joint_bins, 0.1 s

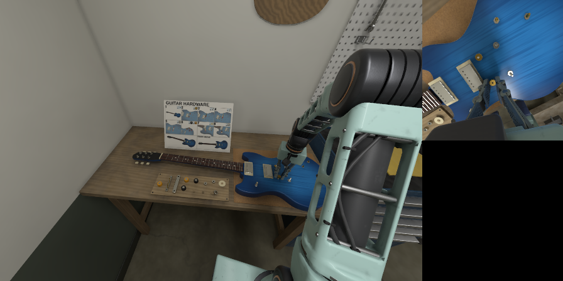R joints 3 32 -5 107 5 41 -2, 499 -55 81, -1 1 -100, -15 -99 0, 16. Torso joints 424. Base. Head 15 42. Camera 0 156 687, 72 19 -67, 26 -97 0

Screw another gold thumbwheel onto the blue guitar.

128 128 128 129 128 127 128 19 128 128 128 128 128 128
